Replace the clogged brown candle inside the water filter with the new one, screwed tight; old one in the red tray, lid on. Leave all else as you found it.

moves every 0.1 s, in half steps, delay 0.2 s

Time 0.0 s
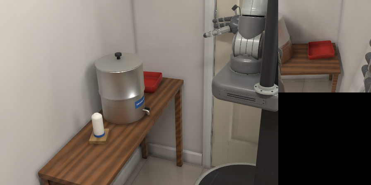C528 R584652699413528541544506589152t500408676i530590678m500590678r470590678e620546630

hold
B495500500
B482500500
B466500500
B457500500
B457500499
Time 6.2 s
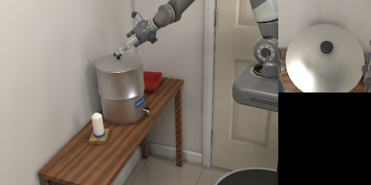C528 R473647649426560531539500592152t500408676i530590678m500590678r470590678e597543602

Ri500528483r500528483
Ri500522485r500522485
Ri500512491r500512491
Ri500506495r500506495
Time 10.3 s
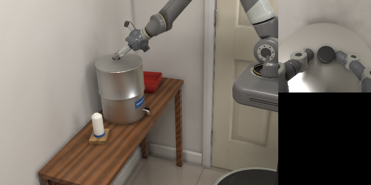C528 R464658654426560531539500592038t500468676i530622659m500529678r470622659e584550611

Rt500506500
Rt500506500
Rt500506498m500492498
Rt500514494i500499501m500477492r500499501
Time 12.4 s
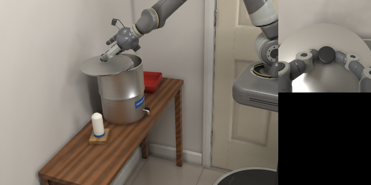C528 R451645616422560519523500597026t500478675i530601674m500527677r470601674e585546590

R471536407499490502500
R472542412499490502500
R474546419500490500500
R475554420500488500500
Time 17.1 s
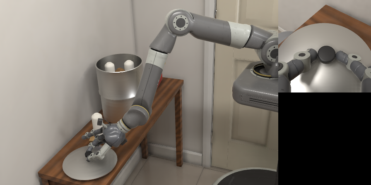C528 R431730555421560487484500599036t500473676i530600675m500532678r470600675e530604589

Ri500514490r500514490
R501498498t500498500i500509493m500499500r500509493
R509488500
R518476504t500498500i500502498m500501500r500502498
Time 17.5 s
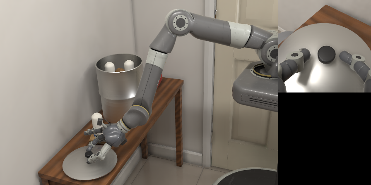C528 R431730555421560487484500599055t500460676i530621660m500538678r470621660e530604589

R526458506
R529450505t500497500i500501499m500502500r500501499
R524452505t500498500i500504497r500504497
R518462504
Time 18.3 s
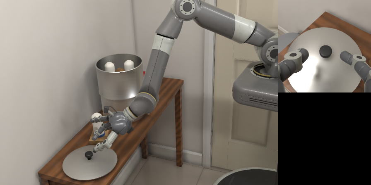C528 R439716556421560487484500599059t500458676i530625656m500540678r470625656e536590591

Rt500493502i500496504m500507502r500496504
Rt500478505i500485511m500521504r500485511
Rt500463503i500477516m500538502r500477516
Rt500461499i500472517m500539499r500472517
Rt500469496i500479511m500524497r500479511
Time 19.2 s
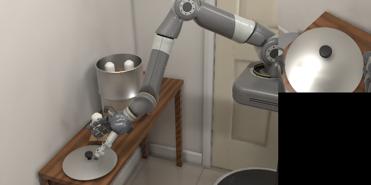C528 R439717556421560487484500599152t500410678i530591678m500588679r470591678e536590591

R501482503494504495500t500504501i500497501m500498500r500497501
R500460504485510489500t500501499i500498500r500498500
R503434512478518485500t500504500i500495500m500496500r500495500
R506420520472524480500t500507500i500492500m500492500r500492500
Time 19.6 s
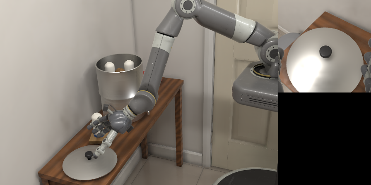C528 R439714556422561487486504599152t500411677i530588678m500588678r470588678e537588592

R508414535469528477500t500511500i500489500m500489500r500489500
R510418544471530478500t500509499i500489499m500490499r500489499
R513422552472530476500t500507499i500490499m500490499r500490499
R514426555472530474500t500506499i500489499m500490499r500489499
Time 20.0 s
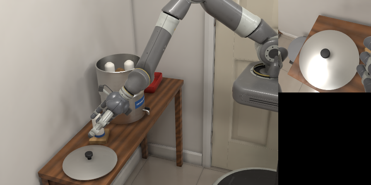C528 R441697562429570487508526596135t500420677i530577679m500578679r470577679e547575595

R514430560475532473500t500506500i500488500m500488500r500488500
R514436564477534474500t500507500i500492500m500487500r500492500
R515436567480534473500t500508500i500488501m500487501r500488501e532474451
R519440573482536472500t500509499i500492500m500488500r500492500
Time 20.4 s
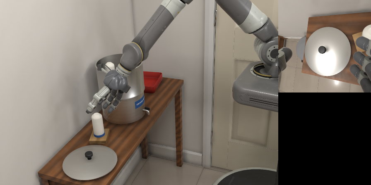C528 R444682574441579488536540584113t500427676i530563678m500564678r470563678e558562589

R520446575484538473500t500510500i500488500m500488500r500488500
R518450575486538474500t500510500i500488500m500494500r500488500
R518454579489540475500t500511500i500488500m500489500r500488500
R519458582492542474500t500511500i500488500m500492500r500488500
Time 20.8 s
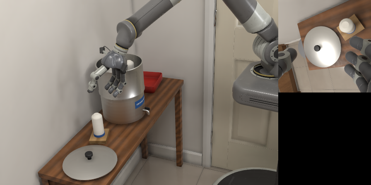C528 R449669590454588490565541563089t500437676i530551678m500549678r470551678e564558581

R521462583492542474500t500510500i500488500m500488500r500488500
R520466584494542475500t500512500i500488500m500488500r500488500
R521470587496542476500t500512500i500488500m500488500r500488500
R524474586496542476500t500512500i500495500m500494500r500495500
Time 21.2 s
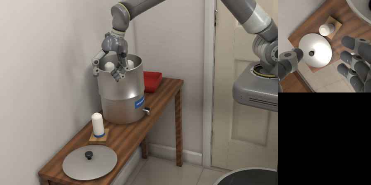C528 R453660608469595495588531536066t500449676i530536678m500538678r470536678e563559580

R523482588496542476500t500512500i500495500m500495500r500495500
R523490588496542476500t500512500m500496500
R520506584498542477500t500505500i500499500m500499500r500499500
R518522575499540479500t500506498i500495499m500495499r500495499
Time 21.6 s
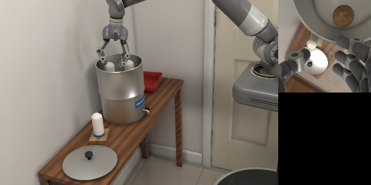C528 R459655627485599499599515504043t500462676i530527678m500528678r470527678e556564583

R512532550499532484500t500503500i500499500m500499500r500499500
R506534525501520489500t500505500
R502522510501510494500
Rt500506498i500497499m500497499r500497499
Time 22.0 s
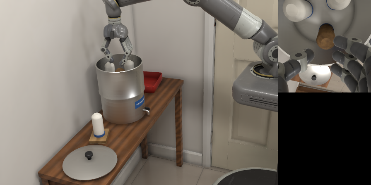C528 R462660640499600499597501477033t500469675i530524678m500525678r470524678e547573590

Rt500501500i500501500m500501500r500501500
Rm500501500
R501502498t500501501i500498500m500498500r500498500
R502518501t500504500i500496500m500496500r500496500
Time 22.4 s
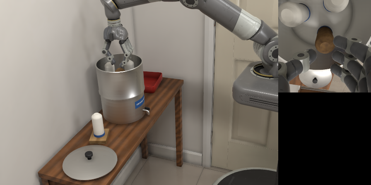C528 R463661641501600500597499475029t500473675i530524678m500525678r470524678e545576590

R502536505t500504500m500496500
R500540504t500504500i500496500m500496500r500496500
R499532502t500501500i500501500m500500501r500501500
R501522498t500504499i500498500m500498500r500499500
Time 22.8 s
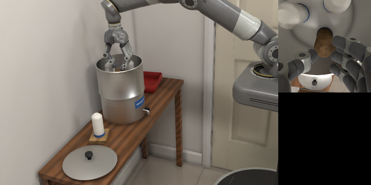C528 R463667642501600500597499475023t500476675i530521678m500522678r470521678e544577590

R500526500r500499500
R497530501
R497534501m500496500
R498534499
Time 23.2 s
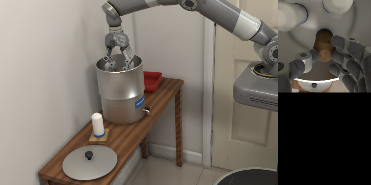C528 R463669642500600500597499475022t500477675i530519678m500523677r470520678e544578590

R498534499
hold
hold
R500532500500488500500
R500532500500474500500
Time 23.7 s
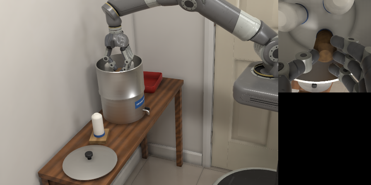C528 R463670642500600500597500475024t500478674i530519678m500525677r470519678e543579590

R500532500500456500500
R500532500500438500500
R500530500498416499500
R500526500498398499500
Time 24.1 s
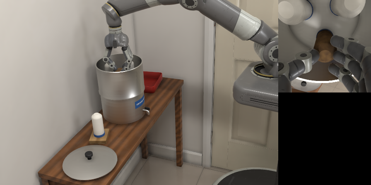C528 R463670642500600500600500499025t500478674i530519678m500526678r470519678e544578591

R500520500498392499500
R500512500498394499500
R500510500497392501500
R499510502497390501500
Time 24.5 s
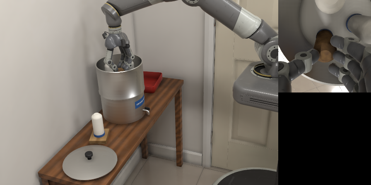C528 R463670641501600500573499568024t500478674i530519678m500526678r470519678e546575597

R499512502500392500500
R499512502500394500500
R499512502498396499500
R499512502498396499500
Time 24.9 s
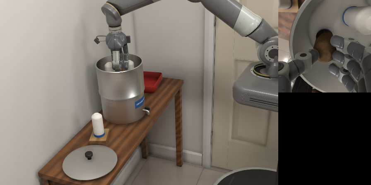C528 R463670641500600501500499600024t500478675i530519678m500525679r470519678e549573602

R500512500498396499500m500495499
R500512500498396499500t500504499
R499512502500396500500
R500512500500396500500
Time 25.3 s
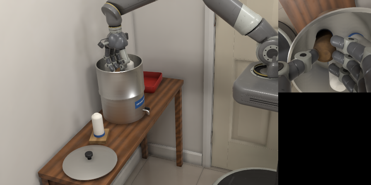C528 R463669642500600500429500570024t500477675i530519678m500525679r470519678e551573608

R499512502498396499500
R499512502498396499500
R499512502500394500500
R499512502500394500500
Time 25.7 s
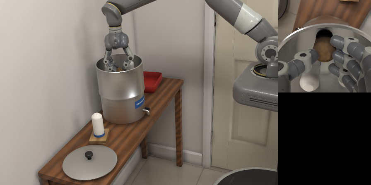C528 R463669642500600500400500498024t500477675i530519678m500524679r470519678e553572613

R497512501500396500500
R497512501500396500500
R498512499501396498500
R498512499501394498500i500503501
